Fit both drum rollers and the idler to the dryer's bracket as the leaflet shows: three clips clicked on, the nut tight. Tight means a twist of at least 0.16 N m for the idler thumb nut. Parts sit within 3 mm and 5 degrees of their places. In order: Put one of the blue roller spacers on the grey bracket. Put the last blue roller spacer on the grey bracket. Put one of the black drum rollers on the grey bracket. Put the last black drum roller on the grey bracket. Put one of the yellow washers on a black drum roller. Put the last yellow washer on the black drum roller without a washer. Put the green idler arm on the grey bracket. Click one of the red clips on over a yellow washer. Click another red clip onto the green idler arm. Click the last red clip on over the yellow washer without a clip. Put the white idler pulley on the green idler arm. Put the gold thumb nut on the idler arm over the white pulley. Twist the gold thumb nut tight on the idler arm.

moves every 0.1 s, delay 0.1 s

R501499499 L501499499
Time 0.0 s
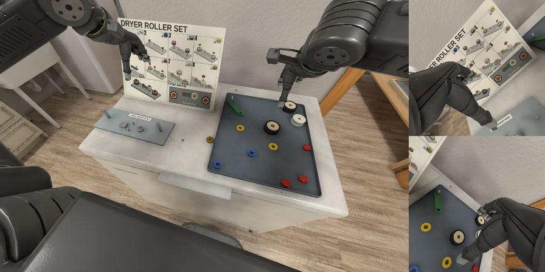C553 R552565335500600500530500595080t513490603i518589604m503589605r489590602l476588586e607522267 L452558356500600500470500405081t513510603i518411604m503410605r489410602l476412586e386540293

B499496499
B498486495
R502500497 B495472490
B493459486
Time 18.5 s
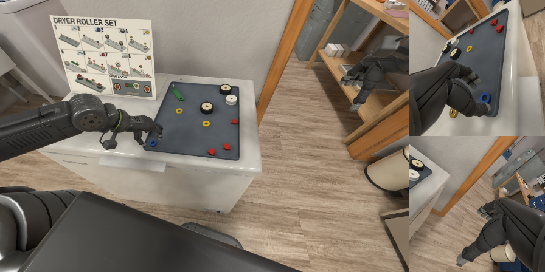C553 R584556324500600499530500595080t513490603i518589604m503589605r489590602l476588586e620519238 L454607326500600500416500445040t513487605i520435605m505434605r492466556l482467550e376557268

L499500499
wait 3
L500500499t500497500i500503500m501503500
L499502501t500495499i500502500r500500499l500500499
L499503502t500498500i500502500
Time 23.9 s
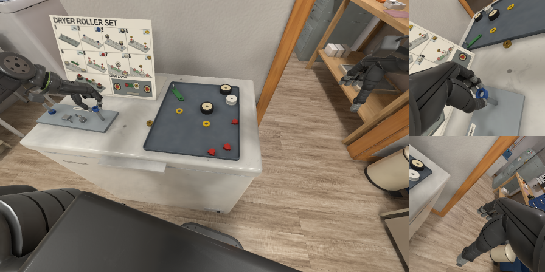C553 R584556324500600499530500595080t513490603i518589604m503589605r489590602l476588586e620519238 L399597355501600499424500436016t512476605i521448606m505449605r492465547l482465543e376557269

hold
Lm500505498
hold
L500500498
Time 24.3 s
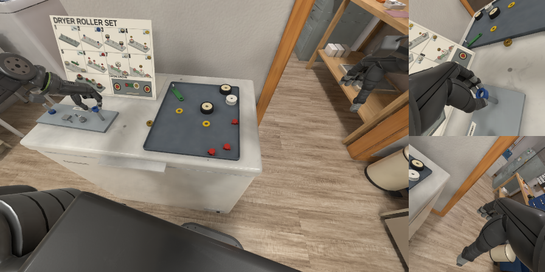C553 R584556324500600499530500595080t513490603i518589604m503589605r489590602l476588586e620519238 L398597356500600500424500435016t512476605i520447606m505448606r492464547l482465543e376557269

L499502498
L499504498
L499505498
L500506498
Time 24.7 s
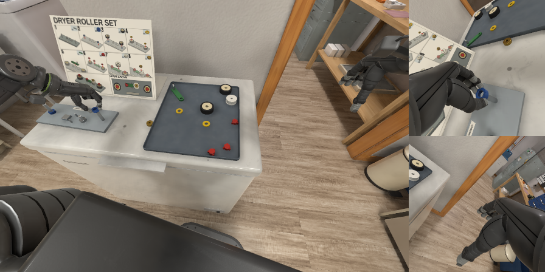C553 R584556324500600499530500595080t513490603i518589604m503589605r489590602l476588586e620519238 L398598355500600500424500435016t513477605i520447606m505448605r492464547l482465543e376557269

L501506498
L501507499
L501507499
L500506499
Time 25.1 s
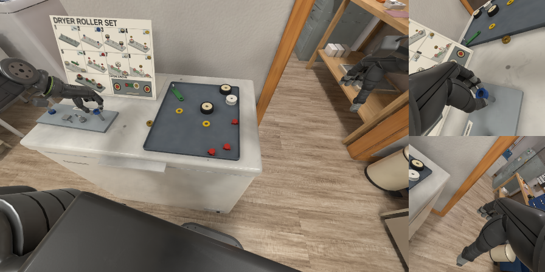C553 R584556324500600499530500595080t513490603i518589604m503589605r489590602l476588586e620519238 L398600355500600500424500435016t513477605i520447606m505448605r492464547l482465543e376557268

L500506498
L500506498
L501506498
L501506499
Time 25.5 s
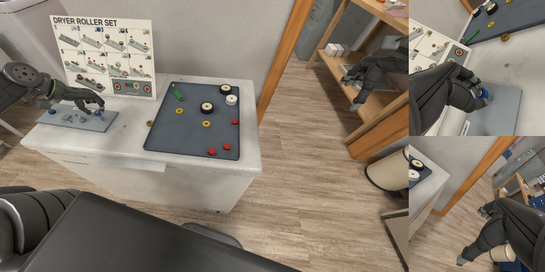C553 R584556324500600499530500595080t513490603i518589604m503589605r489590602l476588586e620519238 L398603355500600500424500435017t512476605i520447606m505448605r492464547l482465543e376557268

L501506499
L501507499
L501507498
L500507498
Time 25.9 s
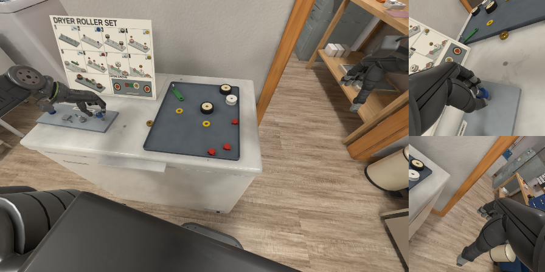C553 R584556324500600499530500595080t513490603i518589604m503589605r489590602l476588586e620519238 L398605355500600500424500435017t512477605i520447606m505448605r492464547l482465543e376557268

L500506498
L500506498
L501506498
L501507498t501487496i499509497m500506498
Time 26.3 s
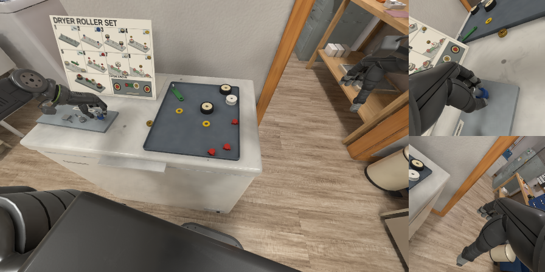C553 R584556324500600499530500595080t513490603i518589604m503589605r489590602l476588586e620519238 L398607355500600500424500435017t512476605i520447606m505448605r492464547l482465543e376557268

L501507498t501485496i499510497
L500507499t502484495i498510496m500507497
L500506499
hold
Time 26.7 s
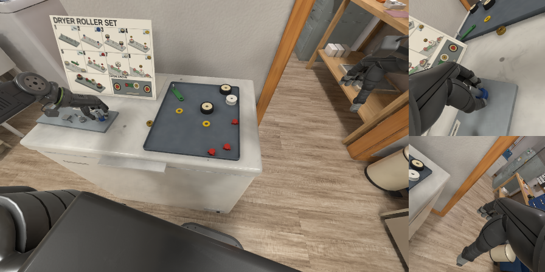C553 R584556324500600499530500595080t513490603i518589604m503589605r489590602l476588586e620519238 L398610355500600500424500435016t511476605i520448605m505448605r492464547l482465543e376557269

Lt503486496i499509497m500506497
Lt502488497i499508498m500505498
Lt503486496i499509497m500506497
Lt503485496i498510497m499507497
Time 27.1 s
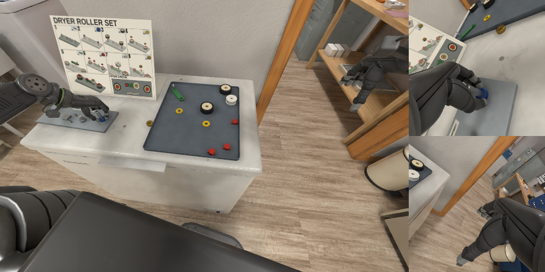C553 R584556324500600499530500595080t513490603i518589604m503589605r489590602l476588586e620519238 L398610355500600500424500435016t512476605i520447605m506448605r492464547l482465543e376557269

Lt503484495
Lt501492498i499505499m500504499
Lt500501500i501500500m501500500
L500493499i500499500m501499500
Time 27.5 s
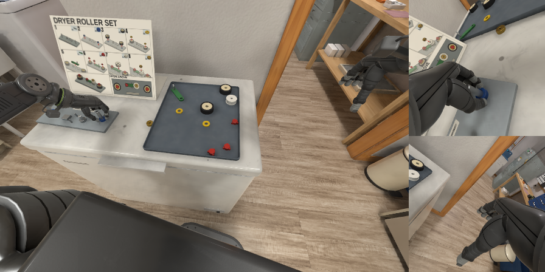C553 R584556324500600499530500595080t513490603i518589604m503589605r489590602l476588586e620519238 L398610355500600500424500435017t512477605i520447606m505448605r492464547l482465543e376557269

L500482499t500501500i500498500m500498500e500503499
L506469498i499500500m500500499
L516460496i500499500m500499500
L536462495t500506500i500493500m500493500r500500501l500500501
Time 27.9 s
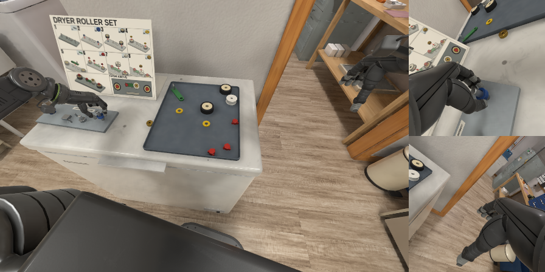C553 R584556324500600499530500595080t513490603i518589604m503589605r489590602l476588586e620519238 L399604355500600500424500435020t511479605i520446606m506446605r492464547l482465543e376557268

L559472496t501511499i500488499m500486500r500502503l500501503
L577483498t501517499i500484500m500483500r500503504l501503504
L586493499t501517500i500483500m500483500r500501504l500502504
L589498501t500516500i500483500m500484500r500500503l500500503
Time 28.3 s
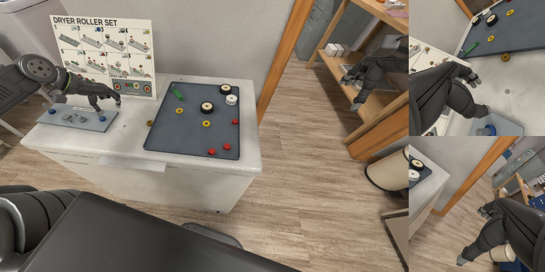C553 R584556324500600499530500595080t513490603i518589604m503589605r489590602l476588586e620519238 L417596355499600500424499435050t512493604i520431606m506431605r492466551l482467546e376556270

L590502503t500509500m499489500r500500502l500500502
L591504506r500500502
L591505510l500500501e529477559
L590506514i500499500m500499500r500500502l500500502e538473565
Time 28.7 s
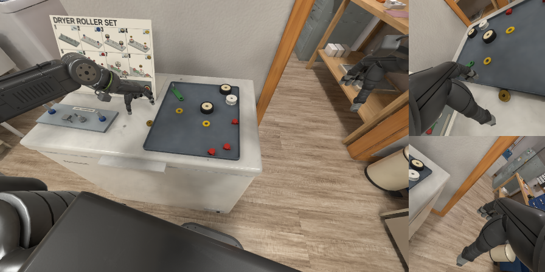C553 R584556324501600499530500595080t513490603i518589604m503589605r489590602l476588586e620519238 L445597357499600499424499435076t512505605i520417605m505417605r492466554l482467549e380551282

L589506517e547474567
L587507519e555477565
L587508521
L582509522
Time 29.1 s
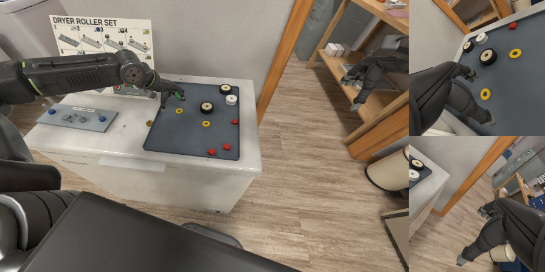C553 R584556324501600499530500595080t513490603i518589604m503589605r489590602l476588586e620519238 L474599362499600499424499435076t512505605i520416605m505417605r492466555l482467550e393543303

L575509521
L562509518
L547509513
L531507509
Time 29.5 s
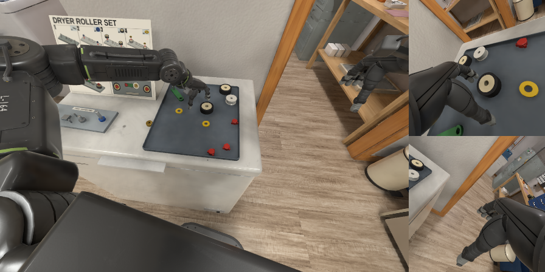C553 R584556323500600499530500595080t513490603i518589604m503589605r489590602l476588586e619519238 L496602369499600499424499435076t512505605i520416605m505417605r492466555l482467550e413540319

L517504504
hold
hold
hold
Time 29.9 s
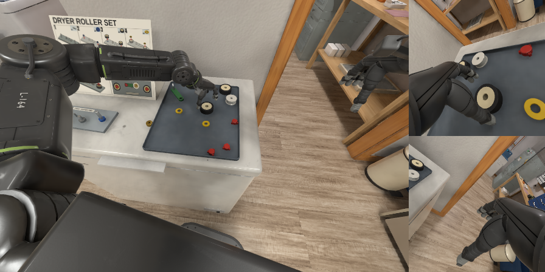C553 R584556323500600500530500595080t513490603i518589604m503589605r489590602l476588586e620519238 L503604371500600500424500435076t512505605i520416605m505417605r492466555l482467550e420541323

hold
L498507501e502501501
L497515501e503504502
L497519501
L498519500t500497500i500502500m500502500
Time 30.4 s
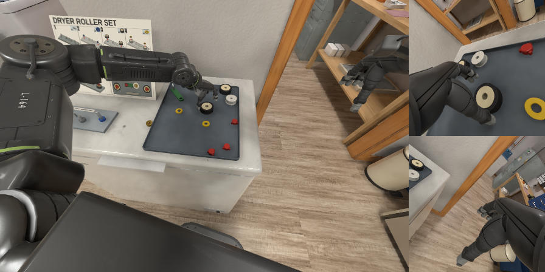C553 R584556323500600500530500595080t513490603i518589604m503589605r489590602l476588586e620519238 L502606371500600500424500435076t512505605i520416605m505417605r492466555l482467550e420541323

L499514500t500495500i500505500m500504500
L499509499m500505500
L500504499t500496500i500504500m500505500
L500502499t500496500i500504500m500505500
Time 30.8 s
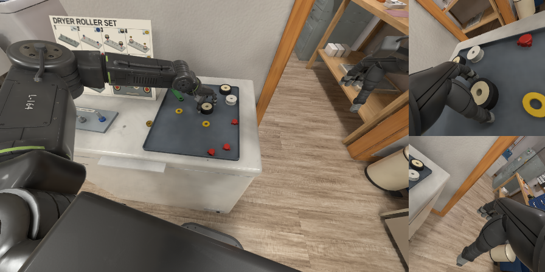C553 R584556323500600499530500595080t513490603i518589604m503589605r489590602l476588586e620519238 L502611371500600500424500435068t513501605i520421606m505420605r492466555l482467550e421543323

Lt500496500i500504500m500505500
Lt500496500i500504500m500505500
Lt500496500i500504500m500505500
Lt500496500i500504500m500505500
Lt500496500i500504500m500502500
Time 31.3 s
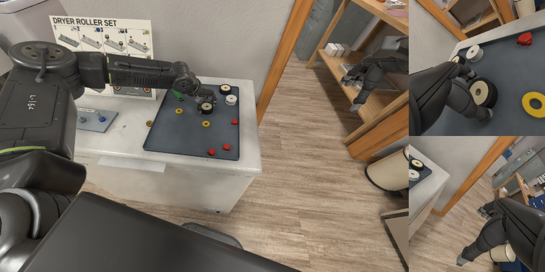C553 R584556323500600499530500595080t513490603i518589604m503589605r489590602l476588586e620519238 L502612372500600500424500435055t513495605i520427605m505428606r492466555l482467550e421544324

Lt500494500i499502500m500503499l501500499
Lt501482499i499507500m500508499r500500498l501500498
Lt502471496i499513499m500513497
L494496499500499500500t502469494i499515498m500515496r500500497l501500498
L486491498500497500500t502469493i499516498m500516496l500500498
L472486498500494500500i498516498r500500498l500500498
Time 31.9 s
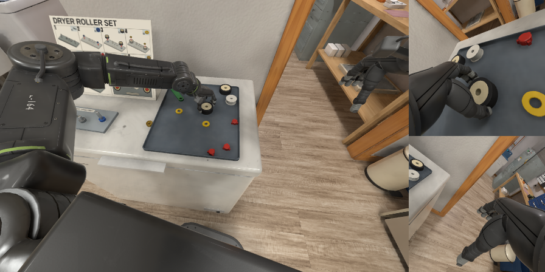C553 R584556323500600499530500595080t513490603i518589604m503589605r489590602l476588586e620519238 L501611371500600500424500435051t513492605i521429605m505430605r492466553l483467548e421544323

L456484497500491500500r500500498l500500498
L440482497500489500500r500500498e454495472
L426482496500488500500r500500498l500499498e448497464
L417482496500487500500e444501456
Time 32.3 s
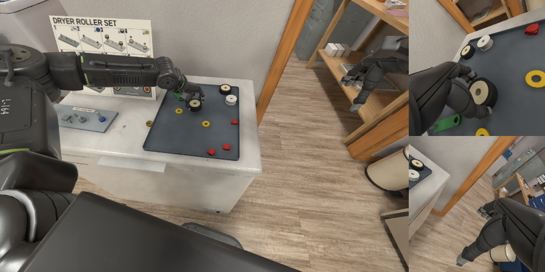C553 R584556323500600499530500595080t513490603i518589604m503589605r489590602l476588586e620519238 L487606371500600500431500427051t513492605i520429605m505430605r492466550l482467546e411542318

L413484495499487500500r500499498l500499498e447505452
L411485495499487500500
L410487494499487500500
L410487494499486501500r499499499l500499499
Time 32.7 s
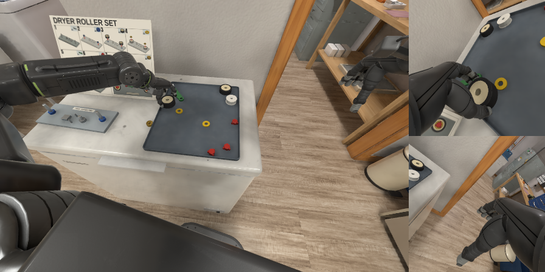C553 R584556323500600499530500595080t513490603i518589604m503589605r489590602l476588586e620519238 L459601370501600500442501418051t513492605i520429605m505430605r492465548l482466544e393543303

L410487493500486501500
L410487494500486501500
L409489494500487501500
L409490495499487501500
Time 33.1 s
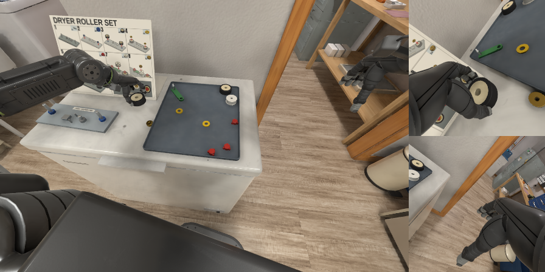C553 R584556324500600499530500595080t513490603i518589604m503589605r489590602l476588586e620519238 L431597369501600500456501410051t513492605i520429605m505430605r491465547l482465543e382549286

L409491494499487501500
L409491494500486500500e493514473
L408491494500486500500e495513480
L408492494500486501500
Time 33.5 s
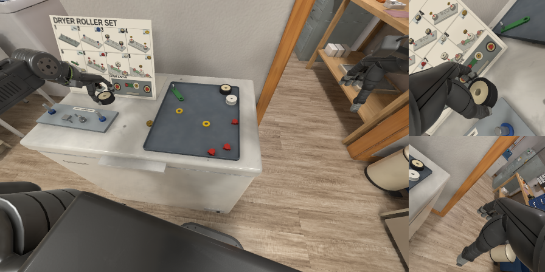C553 R584556324500600499530500595080t513490603i518589604m503589605r489590602l476588586e620519238 L401594368501600500469500405051t513492605i520429605m505430605r491465547l482465543e377554274

L409494494500486501500
L409496494500486501500
L409497495500486501500
L414499495500487501500
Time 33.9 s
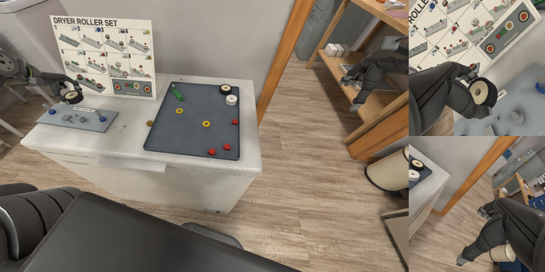C553 R584556324500600499530500595080t513490603i518589604m503589605r489590602l476588586e620519238 L372593366501600500484500401051t513492605i520429605m504430605r491465547l482465543e377556270

L422502495500487501500
L436505495500488501500t501470493r500499499
L451507496500490502500
L467506498500493502500
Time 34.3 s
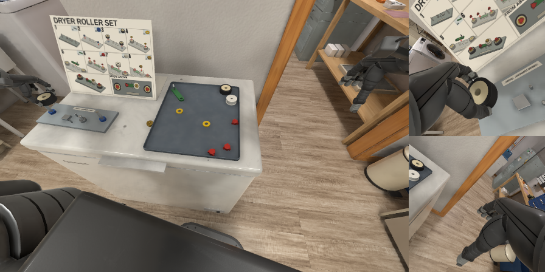C553 R584556324500600500530500595080t513490603i518589604m503589605r489590602l476588586e620519238 L348594365502600499498500400051t513492604i520429605m504430605r491464547l482465543e378554275

L481503499
hold
hold
hold
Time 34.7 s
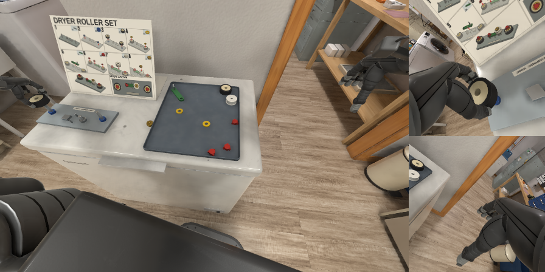C553 R584556324500600499530500595080t513490603i518589604m503589605r489590602l476588586e620519238 L341596365501600499502499400051t512492604i521429605m504430605r491464547l482465543e379552279

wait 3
L502498499
hold
hold
L501498498
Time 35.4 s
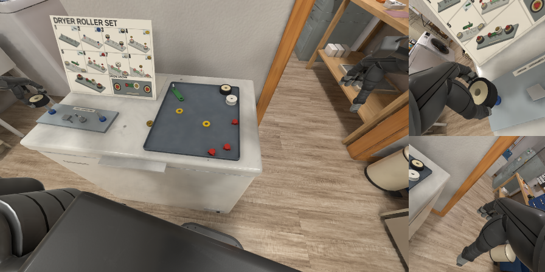C553 R584556324500600499530500595080t513490603i518589604m503589605r489590602l476588586e620519238 L341596365500600499502499400051t512492604i521429605m504430605r491464547l482465543e379552279

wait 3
L501499499
L501501499
L501503499
L501504499
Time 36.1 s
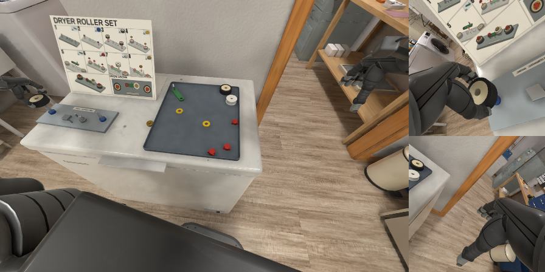C553 R584556324500600499530500595080t513490603i518589604m503589605r489590602l476588586e620519238 L341596365500600499502499400051t512492604i521429605m504430605r491464547l482465543e379552279

L501505499
L501506499
L501506499
L501506499
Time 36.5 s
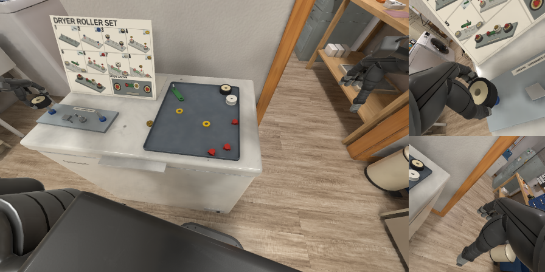C553 R584556324500600499530500595080t513490603i518589604m503589605r489590602l476588586e620519238 L341598365500600499502499400051t512492604i521429605m504430605r491464547l482465543e379552279

L501505499
L501506499
L501505499
L501505499
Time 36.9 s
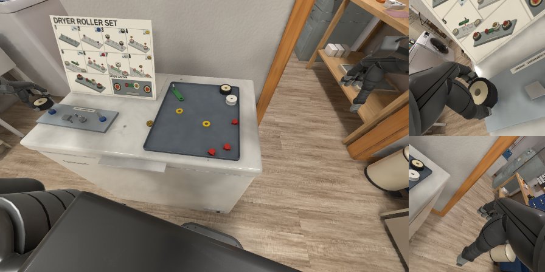C553 R584556324500600499530500595080t513490603i518589604m503589605r489590602l476588586e620519238 L341600365500600499502499400051t512492604i521429605m504430605r491464547l482465543e379552280

L501505498
L501505498
L501505498
L501505499
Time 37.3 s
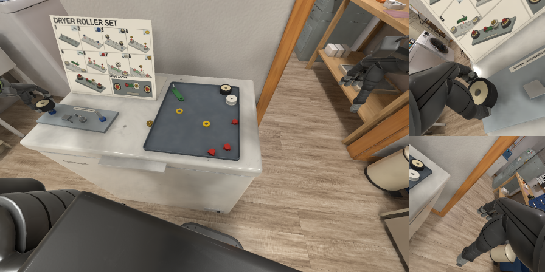C553 R584556324500600499530500595080t513490603i518589604m503589605r489590602l476588586e620519238 L342602365500600500502500400051t512492604i521429605m504430605r491464547l482465543e379552280

L501506499
L501506499
L500506498
L500505498
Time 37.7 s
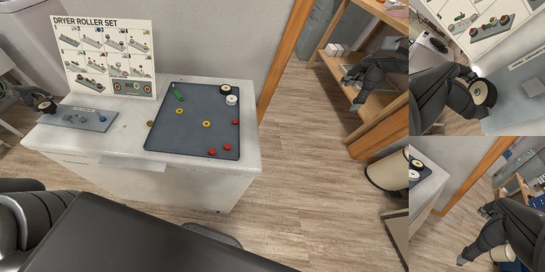C553 R584556324500600499530500595080t513490603i518589604m503589605r489590602l476588586e620519238 L342605365500600500502500400051t512492604i521429605m504430605r491464547l482465543e379552280

L500505499
L501505499
L501504499t503470494i497516498m501516497
hold
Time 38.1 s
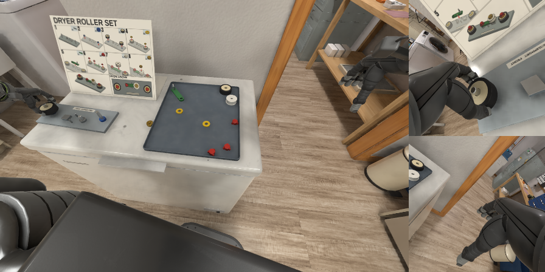C553 R584556324500600499530500595080t513490603i518589604m503589605r489590602l476588586e620519238 L341607365500600500502500400051t512492604i521429605m504430605r491464547l482465543e380552281

hold
hold
Lt502477497i498512499m501512498
L501497498t501492500i499504500m500504500
L501487498t500501500i500499500m500499500
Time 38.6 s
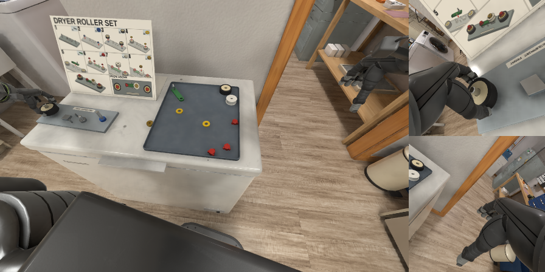C553 R584556324500600499530500595080t513490603i518589604m503589605r489590602l476588586e620519238 L341607365500600500502500400051t512493604i520429605m505430605r491464547l482465543e380552281

L504476499
L520471500500501500500t500501500i500499500m500499500
L541472501501503500500t500501500i500498500m500498500
L563476502501504500500t501505500i500495500m500496500r500500501l500500501
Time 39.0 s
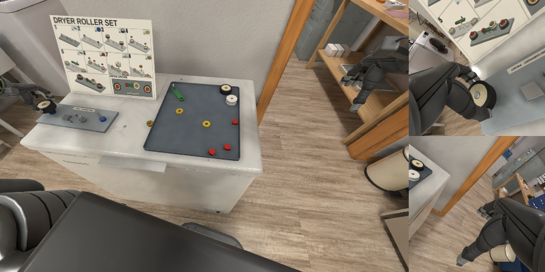C553 R584556324500600499530500595080t513490603i518589604m503589605r489590602l476588586e620519238 L345601365500600499502499400056t512495604i520427605m504427606r491464547l482465543e379553279

L578480504501505500500t500509500i500490500m501490500r500501503l500501503
L587484506500505500500t500510500m501489500e497505487
L591488508500505500500t500506500i500494500m501494500r500502505l501502504e500504497
L592491509500505499500i500499500r500500503l500500503
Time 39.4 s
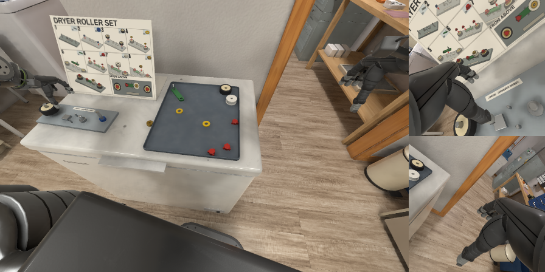C553 R584556324500600499530500595080t513490603i518589604m503589605r489590602l476588586e620519238 L369595368499600500497500400076t512505604i520417605m505417606r492465550l482466545e377554271

L592492510500505499500r500500503
L592494511500505499500t500499500r500500502l500500501
L593496512500506499500l500500501
L592498514500506499500r500500502
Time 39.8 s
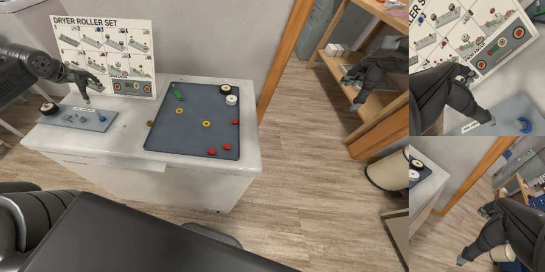C553 R584556324500600499530500595080t513490603i518589604m503589605r489590602l476588586e620519238 L398593371499600500492500400076t512505605i520417605m505416606r492466554l482466548e377553274

L591498515500506499500l500500501
L591499516500505499500r500500501
L591500517500505499500r500501501e530480552
L592501518500505499500
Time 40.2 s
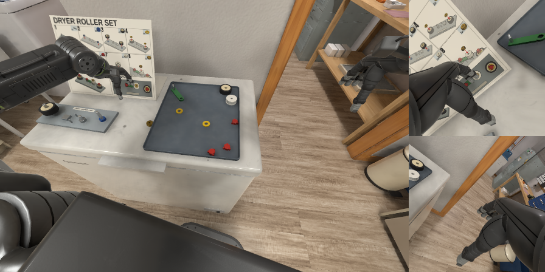C553 R584556324501600499530500595080t513490603i518589604m503589605r489590602l476588586e620519238 L427592377499600500486500401076t512505604i520417605m505416606r492466555l481466549e382549287

L591501518500505499500l501501501
L591503519500505499500
L591504520500505500500
L591505521501505500500
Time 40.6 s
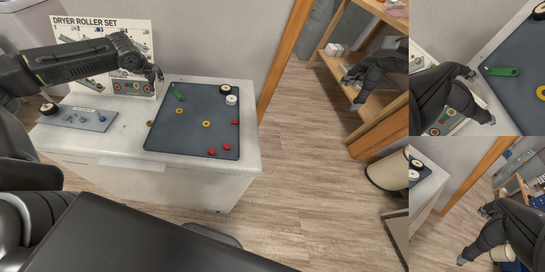C553 R584556324501600499530500595080t513490603i518589604m503589605r489590602l476588586e620519238 L456593383500600499481499402076t512505604i520417605m505416606r492466556l482467550e395542305

L590506521501505500500e569493546
L589507522501505499500e574497541
L588508523501505499500e578501535
L588510524501505499500e583507529
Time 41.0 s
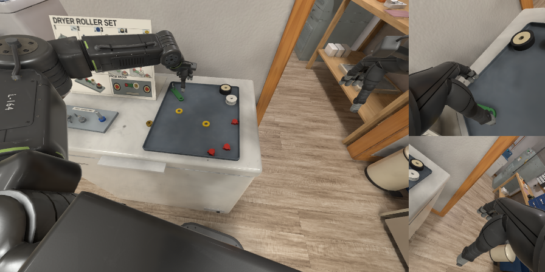C553 R584556323500600499530500595080t513490603i518589604m503589605r489590602l476588586e620519238 L485595391500600499475499403076t512505604i520417605m505416606r492466556l482467550e416540321

L586512525501505499500
L578513524501505499500
L568514521501505500500
L553513516
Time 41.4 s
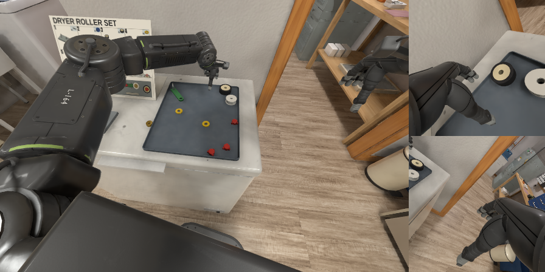C553 R584556323500600499530500595080t513490603i518589604m503589605r489590602l476588586e619519238 L512600399500600499470499405076t512505604i520417605m505416606r492466556l482467550e443543329

L539512511502503500500
L523508506
L510505503501501499500
hold
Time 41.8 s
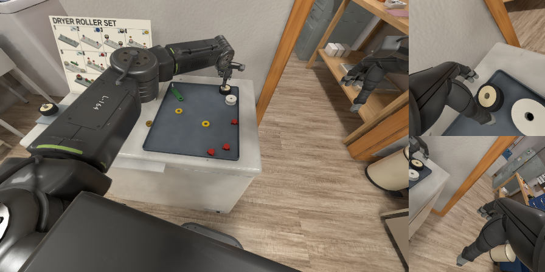C553 R584556323500600500530500595080t513490603i518589604m503589605r489590602l476588586e619519238 L524603403500600499467499406076t512505604i520417605m505416606r492466556l482467550e461549329

hold
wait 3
L498499499
L497499499
L496499499
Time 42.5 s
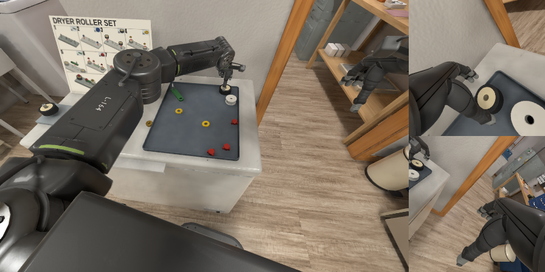C553 R584556323500600500530500595080t513490603i518589604m503589605r489590602l476588586e619519238 L525604403500600499466499406076t512505604i520417605m505416606r492466556l482467550e463550329

hold
hold
hold
L499499499
